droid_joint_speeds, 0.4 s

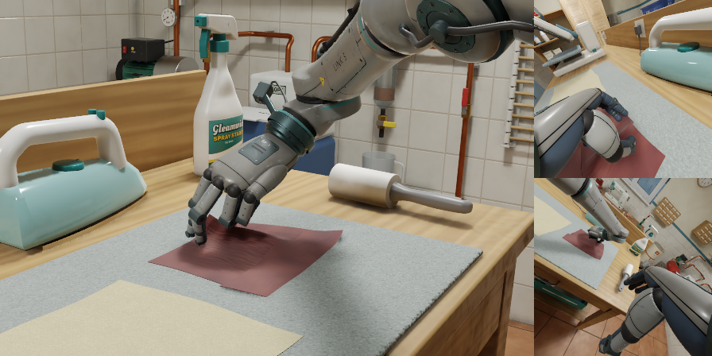R joints 144 40 64 125 82 64 -142, 432 0 1119, 0 0 -100, 88 48 0, 93, tips 15 -10 122, 21 103 119, 4 105 123, -13 105 119, -28 101 98. L joints 101 20 36 46 63 98 -64, 676 393 904, 27 20 -94, 44 -89 -6, 38, tips 16 -24 121, 24 -78 123, 7 -77 123, -8 -30 71, -17 -30 63. Torso joints 816. Camera -117 665 1197, 89 -38 -26, -39 -92 2

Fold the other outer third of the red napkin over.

[0.00, 0.00, 0.00, 0.00, 0.00, 0.00, 0.00, 0.00, 0.000, 0.000, 0.000, 0.000, 0.000, 0.000, 0.000, 0.000, 0.000, 0.000, 0.000, 0.000, 0.000, 0.000, 0.000, 0.00, 0.00, 0.00, 0.01, 0.00, 0.00, 0.00, 0.22, 0.000, 0.029, -0.001, 0.000, -0.006, 0.000, -0.001, -0.009, 0.001, -0.001, -0.004, 0.014, -0.003, -0.005, 0.012, 0.000]
